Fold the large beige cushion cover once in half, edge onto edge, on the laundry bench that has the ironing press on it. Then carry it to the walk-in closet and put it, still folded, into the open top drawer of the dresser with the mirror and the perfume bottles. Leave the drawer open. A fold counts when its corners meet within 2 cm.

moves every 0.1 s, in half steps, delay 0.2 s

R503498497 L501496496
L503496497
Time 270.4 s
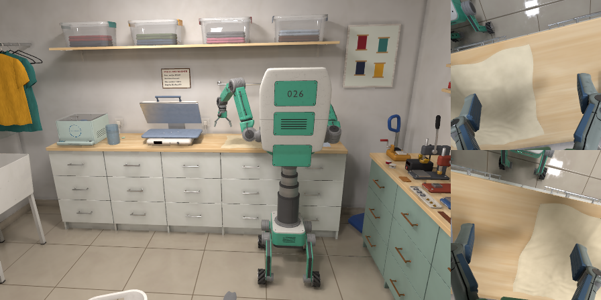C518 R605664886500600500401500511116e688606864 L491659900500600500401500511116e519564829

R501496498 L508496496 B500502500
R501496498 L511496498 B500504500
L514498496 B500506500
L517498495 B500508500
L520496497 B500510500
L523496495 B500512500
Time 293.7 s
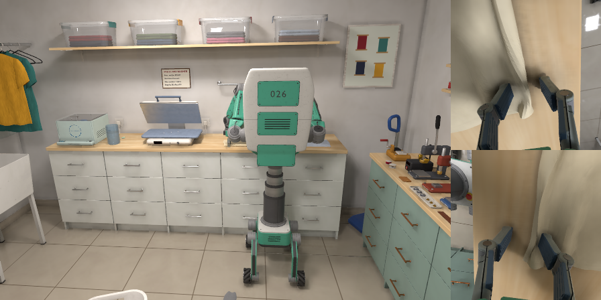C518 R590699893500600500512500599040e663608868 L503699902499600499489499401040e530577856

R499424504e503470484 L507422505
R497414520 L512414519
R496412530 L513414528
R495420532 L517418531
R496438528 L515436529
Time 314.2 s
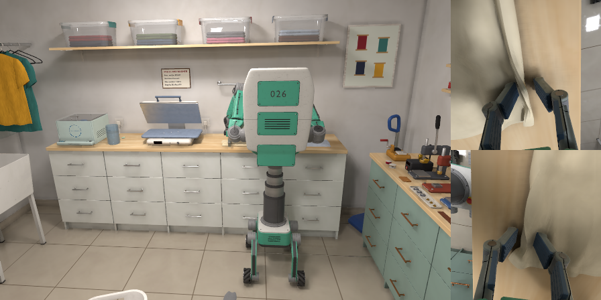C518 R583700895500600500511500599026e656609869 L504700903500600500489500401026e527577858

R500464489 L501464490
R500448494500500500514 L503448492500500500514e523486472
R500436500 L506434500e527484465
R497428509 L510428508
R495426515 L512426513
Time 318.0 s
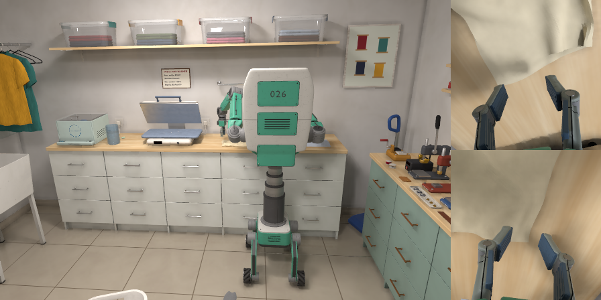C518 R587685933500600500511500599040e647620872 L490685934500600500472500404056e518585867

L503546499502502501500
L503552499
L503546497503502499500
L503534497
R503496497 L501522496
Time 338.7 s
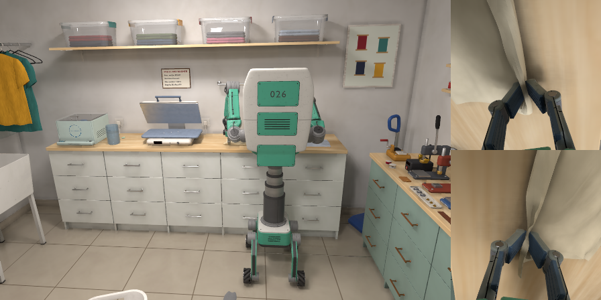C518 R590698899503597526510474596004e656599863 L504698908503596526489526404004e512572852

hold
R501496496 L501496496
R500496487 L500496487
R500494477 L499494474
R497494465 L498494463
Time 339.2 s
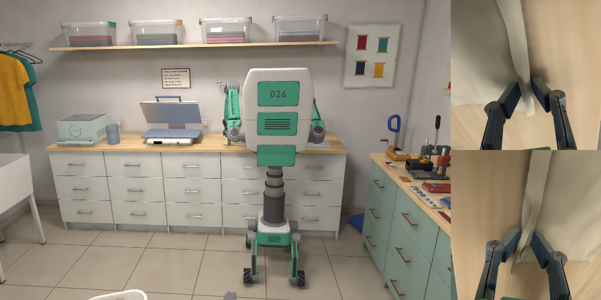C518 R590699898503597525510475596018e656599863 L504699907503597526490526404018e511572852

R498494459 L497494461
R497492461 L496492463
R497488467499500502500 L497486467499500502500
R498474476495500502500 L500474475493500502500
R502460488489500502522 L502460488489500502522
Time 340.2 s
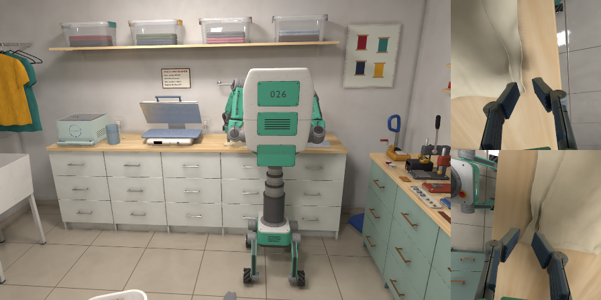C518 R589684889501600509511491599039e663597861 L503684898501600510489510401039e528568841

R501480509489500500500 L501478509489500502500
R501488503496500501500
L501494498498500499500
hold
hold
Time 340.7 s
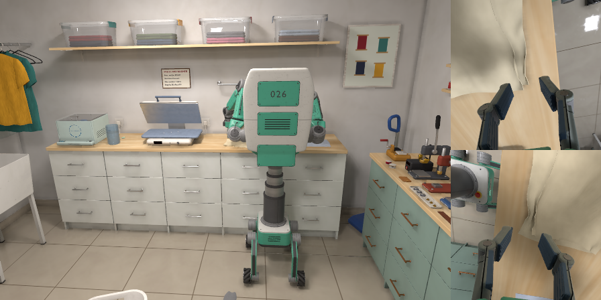C518 R589680891500600499510501599040e665599863 L503680901500600500489500401040e533570844

hold
hold
R510500508500502500505 L497500508
R519504519500506500500 L489504519
R530510534500510500500 L479508535
R540512544500512500509 L470510549
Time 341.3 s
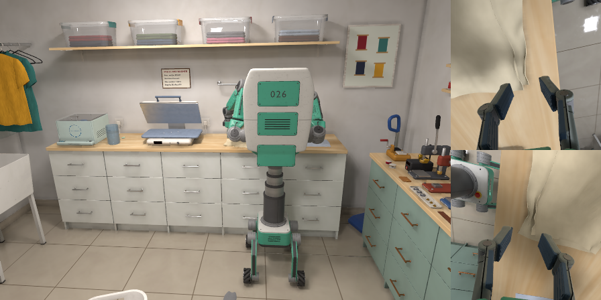C518 R590680893500600500512500599040e666600863 L502680902500600500489500401040e532571846

R543512547502514501500 L469512551
R538510543503512499500 L474512544502498501500
R528508529501508498500 L481506529
R518502515500506500500 L488502517
R511498506 L495498507
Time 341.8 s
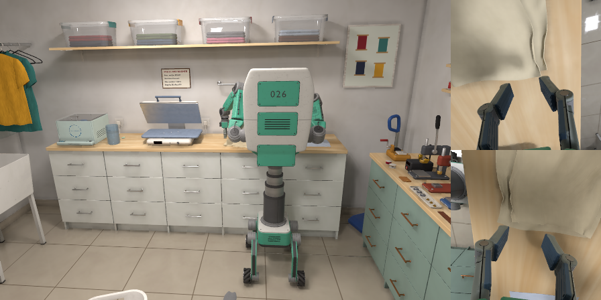C518 R600684905500600500523500597049e671604865 L494684915501600500490500401040e526576856

R504498499502500501504 L500496500
hold
hold
hold
hold
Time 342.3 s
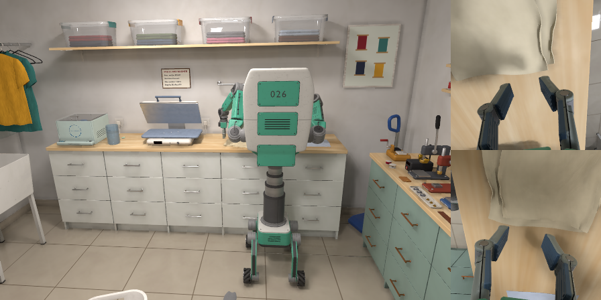C518 R601684906500600500524500597049e671604865 L493684917500600500490500401040e525577857

R503496499500500500497
hold
R501498498
hold
hold
R503514497500508500500
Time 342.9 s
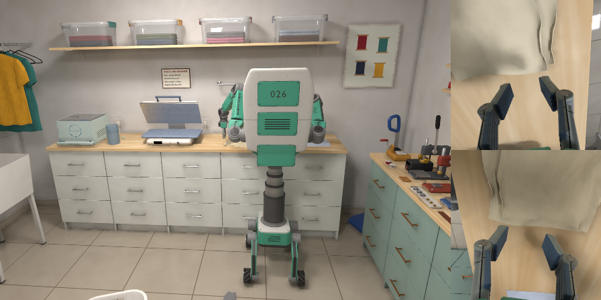C518 R601684907500600500524500597050e671604865 L493684917500600500490500401040e525577857

R505532498498516499500
R504548499497520501500e489520513
R504556499497522501503
R505550498497516501503
R503538497499508502503
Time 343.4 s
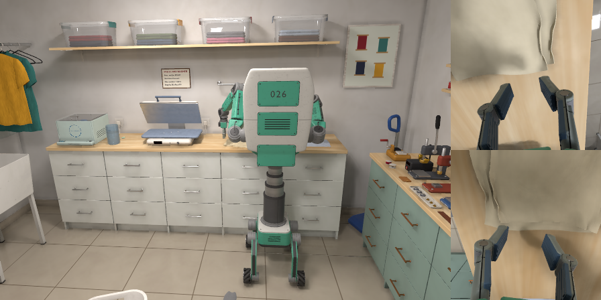C518 R602693907500600499536501593050e670608867 L493684917500600500490500401040e525577857

R503524499500504500503
R501514498500502500496
hold
R502506494500500500504
hold
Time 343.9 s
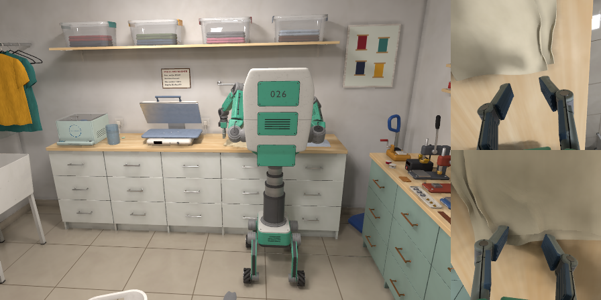C518 R602700907499600498542502591049e669610869 L493684916500600500490500401040e525577857

R504506495498498499508
R502508494497496501500
R503506492497494501504
R503506491498492499500
R503506491498492499504
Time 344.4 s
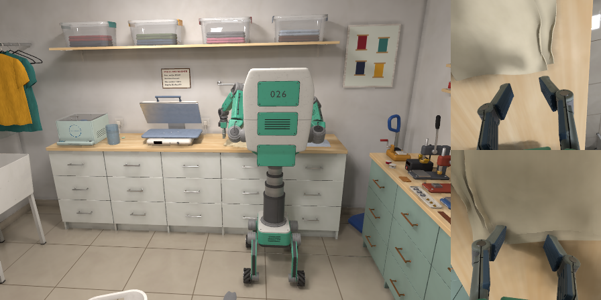C518 R602701907499600498540502592059e669611869 L493684916500600500490500401040e525577857

R503506491498492499500
R503506491498492499504
R501506490498494499500
R501506490498494499500
R502506488498494499500
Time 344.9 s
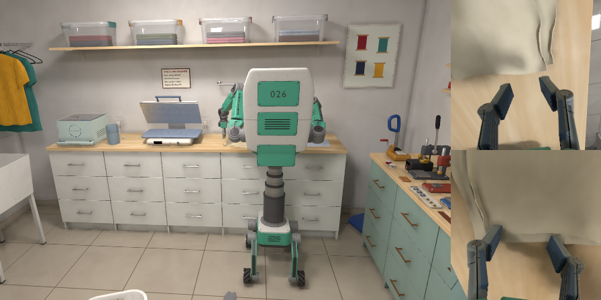C518 R602701905500600498534502594068e670611869 L493684916500600500490500401040e525577857

R504506489497494501500
hold
R502504494498498499497
R502492494498500499496 L505496493
R499474491498498499492 L510496484499500502503
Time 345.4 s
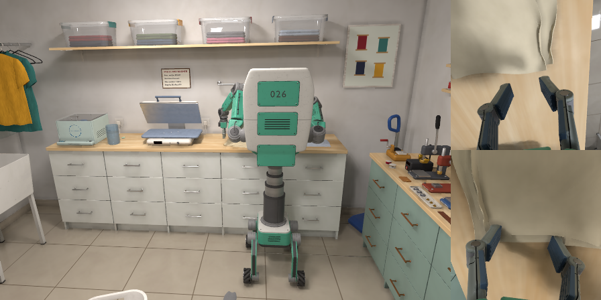C518 R602701905499600499531502595069e670610868 L493684916500600500490500401040e525577857

R484448484500492500504 L521496471
R470430472502486501490 L527496459502502501508
R453436460503480499491 L529494455
R444454455503476499488 L526496456500500500505
R455472465503482499500 L520498469
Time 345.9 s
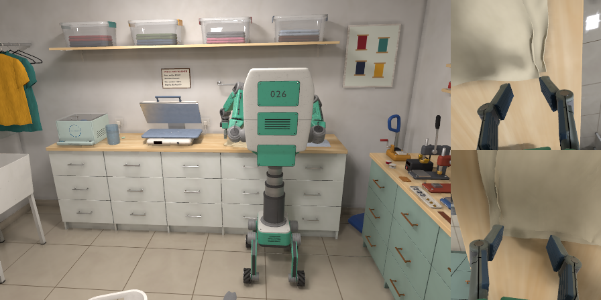C518 R597690900500600499523501597063e668604866 L498685910499600501489501401048e529574852

R472482477500488500500 L513498481
R489490488
L503496497
hold
hold
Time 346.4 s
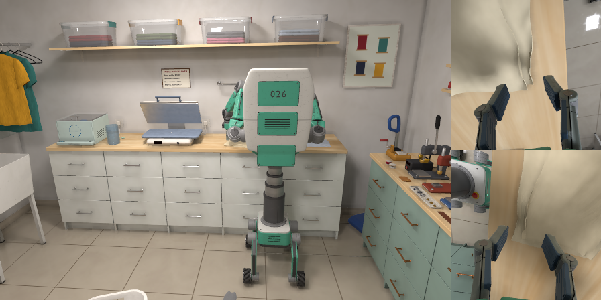C518 R589684894501600500511500599050e663602865 L501685904499600500489500401050e531572849

R508504503500506500500
R516512510500512500503
R526520518499520502500
R532526522499526502505
R536530523499528502500 L503496497
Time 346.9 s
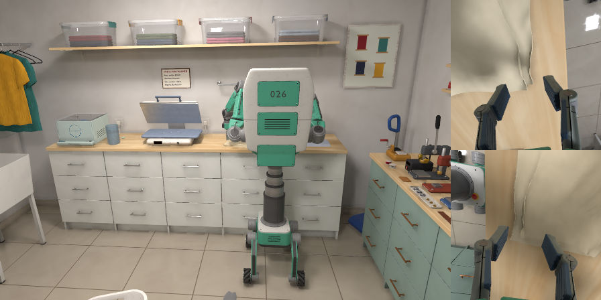C518 R591687895501600499517501598050e664603865 L501684904500600500489500401050e531572849

R536530523500528500500e513512505
R532530522500526500500e509512505
R529530519500522500500e508516507
R519530511500514500500e506518508
R511526504500508500504e499516508
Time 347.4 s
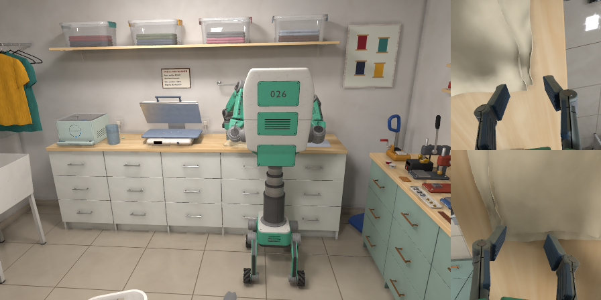C518 R600697903499600498543502590055e668607867 L501684904499600500489500401050e531572849

R504518499
R501510498
R501506498
R501506498499500502504
hold
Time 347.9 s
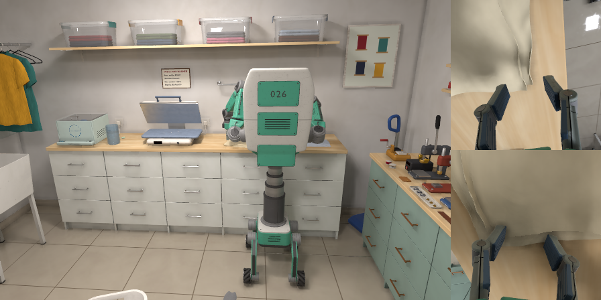C518 R601701904499600499547502588059e668608868 L501684904499600500489500401050e531572849

R501506496500498500503
R502506494500496500500
R501504492500494500503
R501506492500494500500
R501504492498494499503
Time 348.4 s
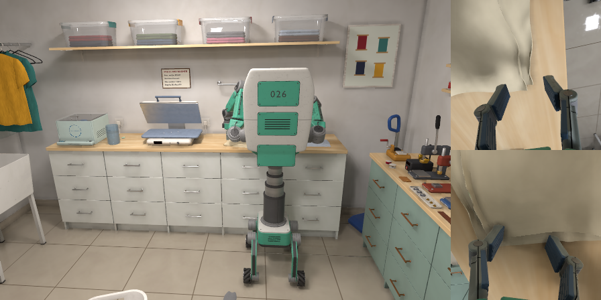C518 R601701904499600499545502589066e669608868 L501684904500600500489500401050e531572849

R501504490498494499500
R501504492500494500500
R501506490500494500500
R501506490498494499500
hold
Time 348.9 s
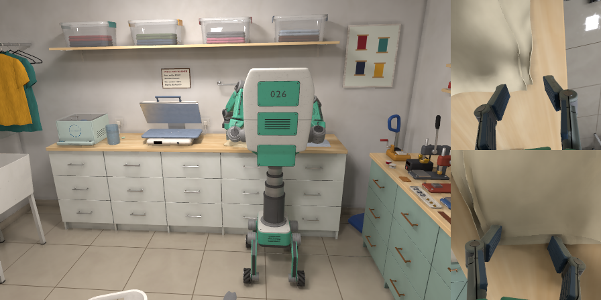C518 R601701902499600499541501591070e669608867 L501684904500600500489500401050e531572849

R502506494497498501500
hold
hold
R500494494 L501498498
R501480492498498499494
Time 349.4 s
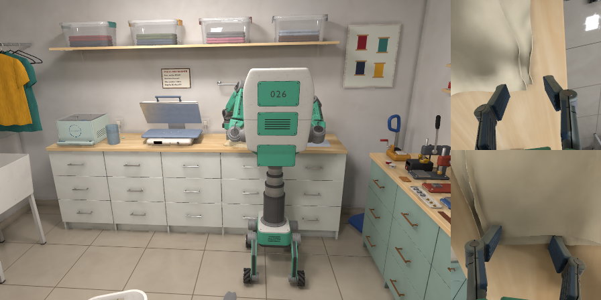C518 R601701902499600499540501592070e669608867 L501684904500600500489500401050e531572849

R496456488500492500500 L496496499
R488440479500486500488 L494494498
R477448469500480500500 L496496499
R471462462500474500493 L496498499
R471470462501472498500 L496498501
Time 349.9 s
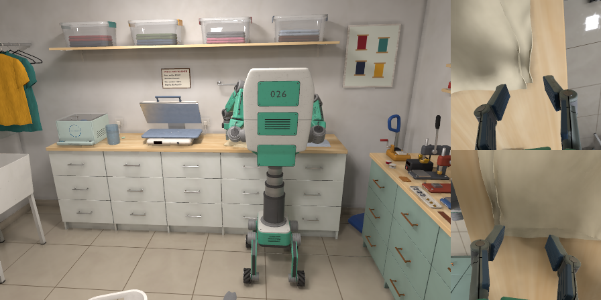C518 R599692899499600499533501595060e670605865 L500684905500600500489500401050e531572849

R476476466501474498500 L496496499
R483482475500482500500
R491488484500490500500 L501496498
R497492490500494500500
R499496496500498500503
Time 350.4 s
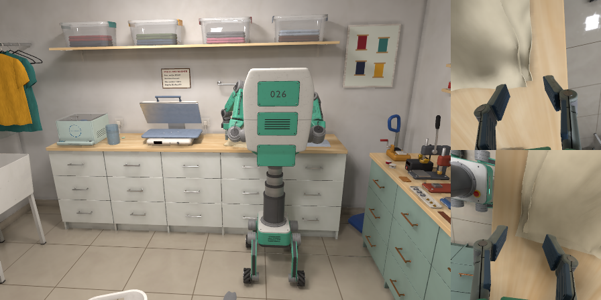C518 R593686891500600499512501599052e667601864 L499684905500600500489500401050e530572849

hold
hold
hold
R503498497499500502503
R503496497499500502495
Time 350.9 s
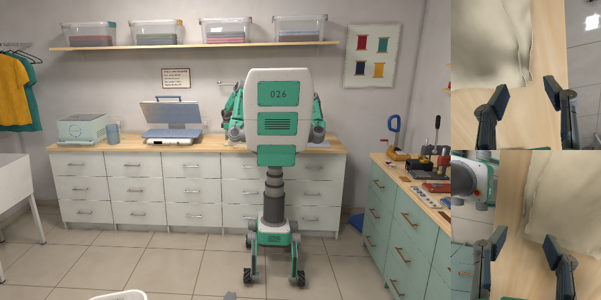C518 R592685890501600499510501599055e667601864 L499684905500600500489500401050e530572849

R501496498500500500500
hold
R501498498
hold
R504500499500504500500 L504498495500500500495
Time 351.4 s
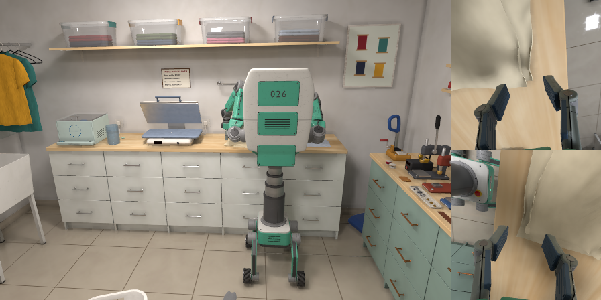C518 R592685890500600499510501599051e667601864 L499684905500600500489500401050e530572849

R509504503500510500500 L509504493
R513508511500518500500 L517508489500500500486
R517514517500526500500 L526512486
R521516518499530502500 L529516483500500500491
R523516519499530502500 L530516481
R522518521500532500500 L530516481501500498491
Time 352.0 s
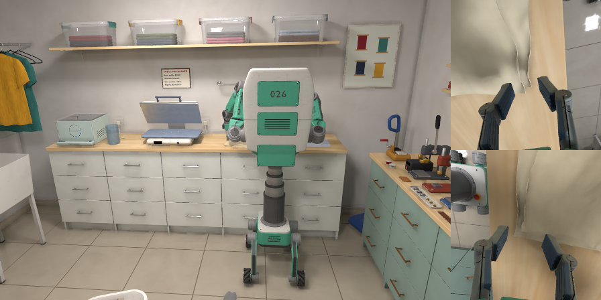C518 R594688893500600499523501597050e667601864 L502687903500600500489500401036e531573849

R521518520500532500500 L530518481
R519522517500530500500 L527522484500500500493
R519526517502526501500 L525526483
R515530512502518501500 L520530486
R507528505e493512508 L508530490
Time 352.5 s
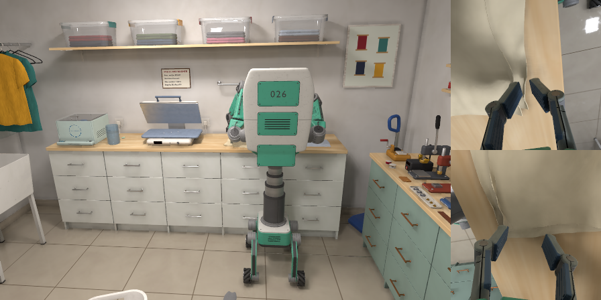C518 R600694899499600498550502586050e669604865 L510693899500600500489500401012e534573849

R503524499500502500500 L500526494
R499516497 L499518496
R501508496 L501508498
R501506496500500500497
R501508496498500499505
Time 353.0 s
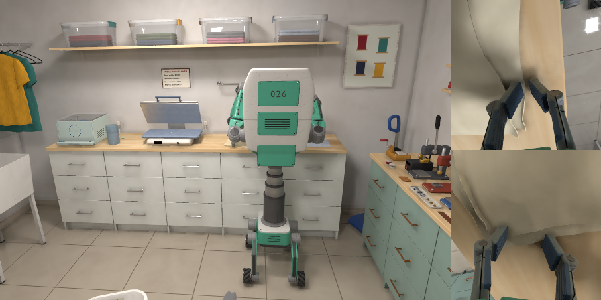C518 R602700901499600499558502582051e668606866 L512701897500600500489500401011e533576854

hold
R502508494499494502500
R503508492499484502500
R503508491498480499512
R505508491498478499500 L501500496
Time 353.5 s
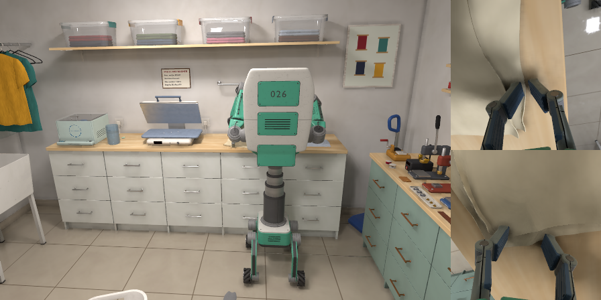C518 R602700901498600499555502583051e669606866 L512701897500600500489500401011e533576854

R506506489498478499500
R507506487498480499500
R504506489498486499500
R503506492498492499500
hold
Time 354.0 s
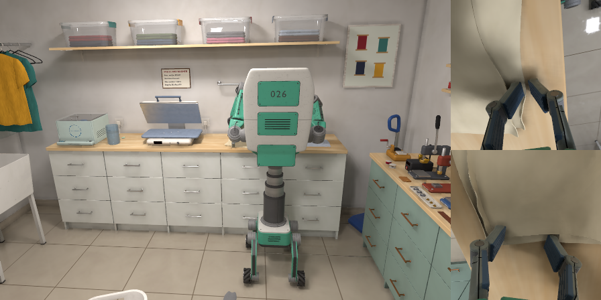C518 R602701899499600499540502592059e671607867 L512701897500600500489500401011e533576854

hold
R502500494 L501494498
R502490494 L501482498
R498468493500496500497 L497464501500500500506
R493442489502492501500 L490442505
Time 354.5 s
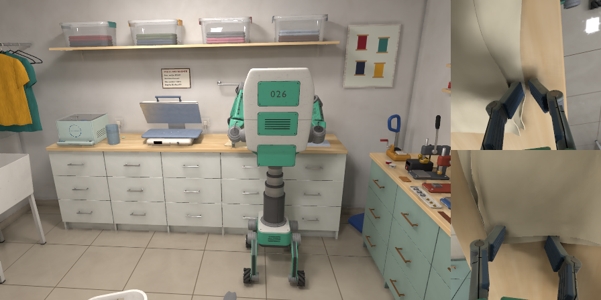C518 R603700899499600498538502593060e671607866 L512700897500600500489500401012e534575853

R485438482502486501494 L479438512500500500521
R474452472500478500500 L465452520
R468466470501474498491 L459468526498500499533
R468474470503474499500 L459476526
R475478474503478499500 L466480518500500500504
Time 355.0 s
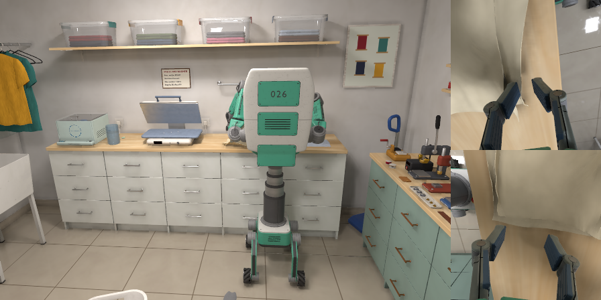C518 R598688894499600499525501597052e670601863 L506688900500600500489500401040e532572848

R485484482500484500500 L480486510
R493490489500492500500 L490490505
hold
R501496496500500500503
R503498497500500500503
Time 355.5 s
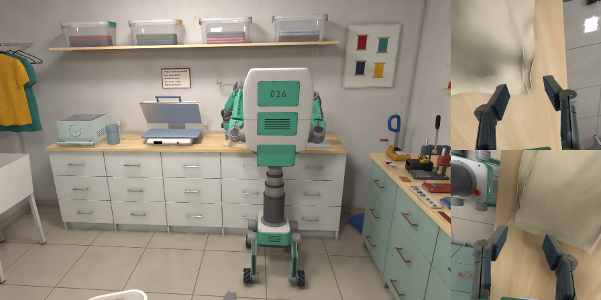C518 R593684890500600500511500599052e668599863 L499684905501600499489499401050e529572849

R503498499500500500503
R503498499499500502503
R501498498499500502503
R501498496500500500495
hold
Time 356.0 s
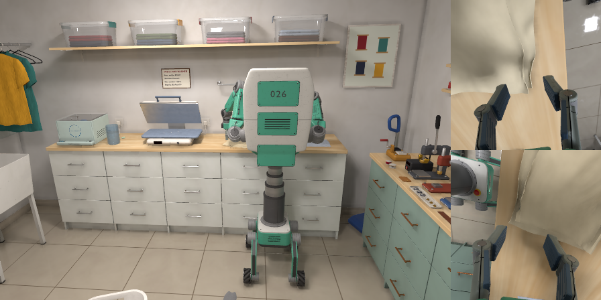C518 R593685890500600500511500599055e668600863 L500684905501600499489499401050e529572849

L501498498
R503496499500500500505
hold
hold
R494508494502504501500 L498506499502502501503
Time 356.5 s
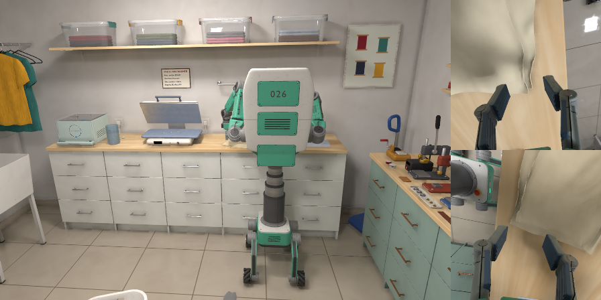C518 R593684890500600500511500599050e668600863 L500685905501600499489499401050e529572850

R487520489504506501494 L494518500504506501494
R480532484504510499500 L487530500504510499500
R477540481504512499492 L485538501504512499492
R478544484504510499500e464506506 L487542500504510499500
R485542488502508501500 L492542499504508501500
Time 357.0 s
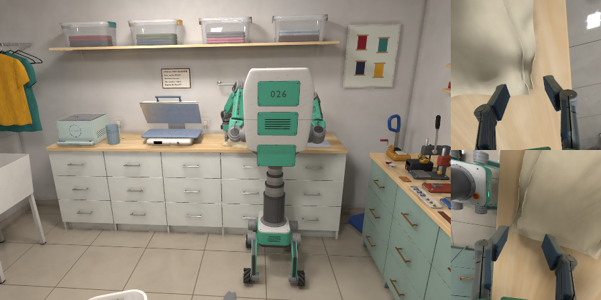C518 R590690887500600502517498599048e662600864 L497690905501600502484502401053e524574853

R494534492 L496534499
R501528496 L501526498
R503518497 L503516497
R503510497502500501490 L503508497500500500490
R504506501 L504504501
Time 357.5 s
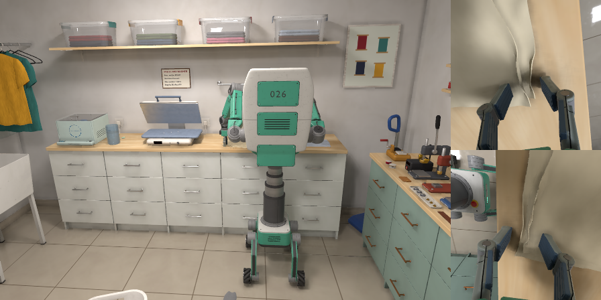C518 R587700886501600503521497598042e658603865 L495700906500600504479504402042e519577858

R506506508500500500480 L504504508500500500489
R505506515 L504504512
R506506513500500500490 L504504512500500500490
R506506519500500500490 L505504517500500500490
R506504519500498500493 L507502517498500499493
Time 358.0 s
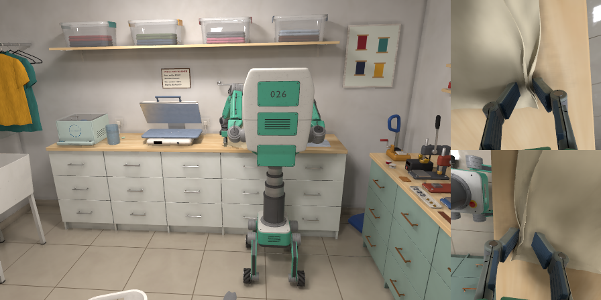C518 R587701887500600504521496598022e658603866 L496701906501600504479504402022e519578860

R505504515500498500493 L506502513500500500493
R504504506500500500493
hold
R502504501 L500504500
hold
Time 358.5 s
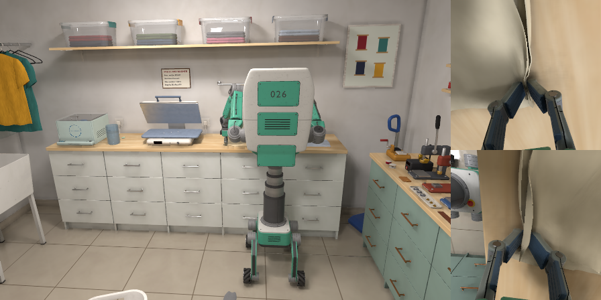C518 R588701890500600504521496598005e659605867 L497701910501600504479504402006e520579861

hold
hold
hold
hold
hold
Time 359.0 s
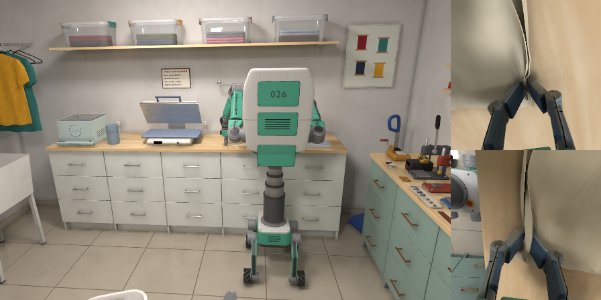C518 R588701890500600504521496598005e659605867 L497701910501600504479504402006e520579861

R500498500 L500498500
hold
hold
hold
R501498498 L501496498
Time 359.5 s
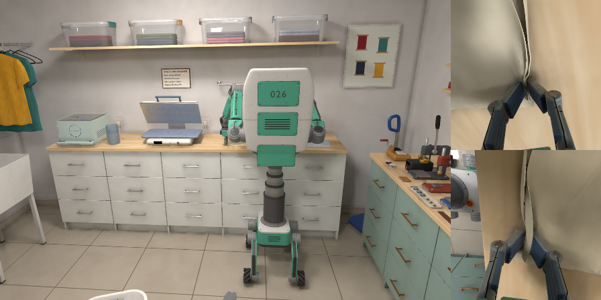C518 R588701890500600504521496598005e658605867 L497701910501600504479504402006e520579861

hold
hold
hold
hold
hold
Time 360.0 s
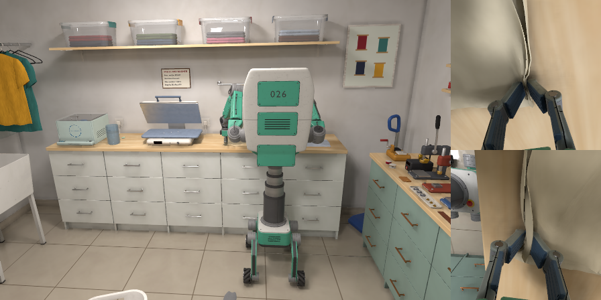C518 R588701890500600503521497598005e658605867 L496700910501600504479504402006e520579861

hold
hold
hold
R501498498500500500504 L501496498500500500503
hold
R501498498500500500495 L503498499500500500495
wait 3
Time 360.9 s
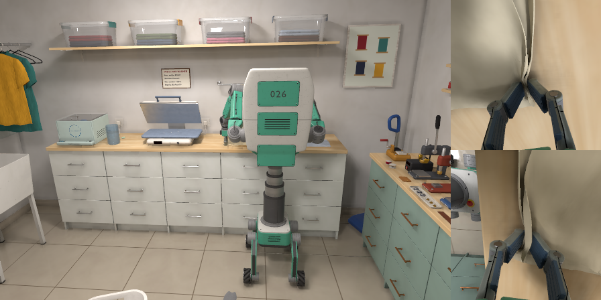C518 R588701890501600503521497598004e658605867 L497700910501600504479504402008e520579861

hold
R503498497
hold
hold
hold
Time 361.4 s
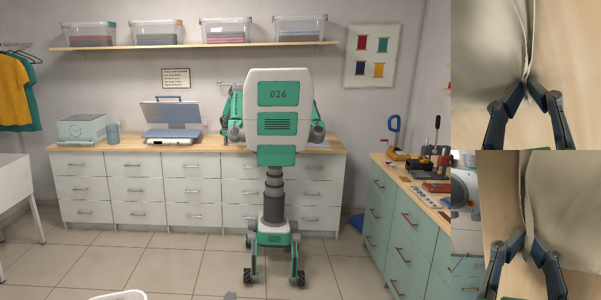C518 R588701890501600503521497598004e658605867 L497700910501600504479504402006e520579861

hold
hold
hold
hold
hold
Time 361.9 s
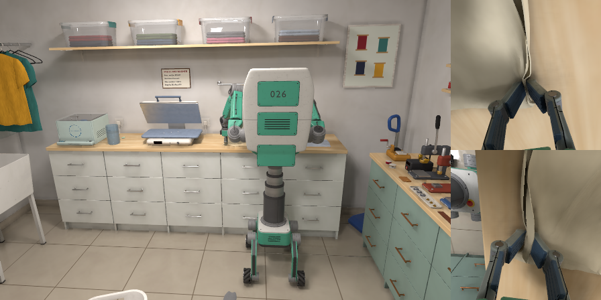C518 R588701890501600503521497598004e659605867 L497700910501600504479504402005e520579861

hold
hold
hold
Le480500502
Le456496497
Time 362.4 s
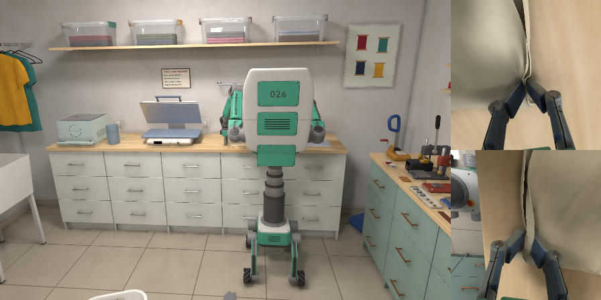C518 R588701890501600503521497598004e659605867 L497700910501600504479504402005e520579861

Le442496496
Le442496496
Le444500497
Le444502497
Le442506496
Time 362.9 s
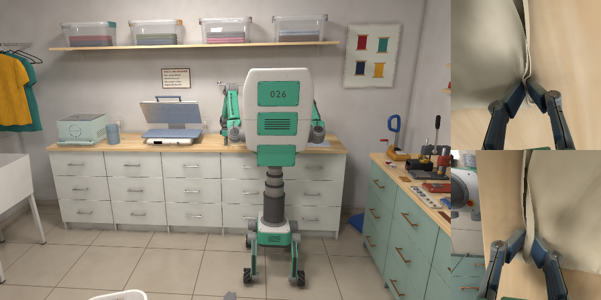C518 R588701890501600503521497598004e659605867 L497700910501600504479504402005e506577858

Le442508496
Le442510496
L501498496e442514496
Le440518496
Le436522496
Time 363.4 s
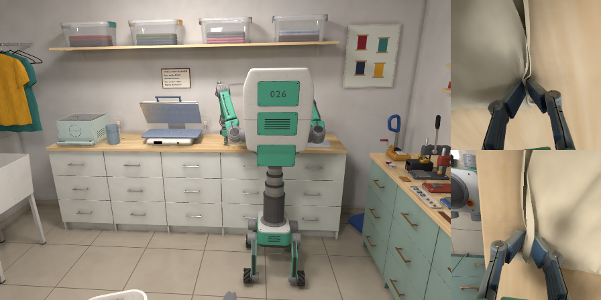C518 R588701890501600503521497598004e659605867 L497700910501600504479504402005e491579856

Le433526498
Le429532496
Le427540496
Le427546496
Le425554497
